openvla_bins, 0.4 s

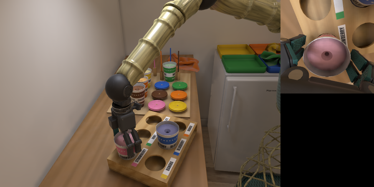R -49 182 766, 7 87 49, 49 40 -77, 104. Camera 1438, -8 -87 -49

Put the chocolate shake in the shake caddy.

125 87 112 128 127 125 237
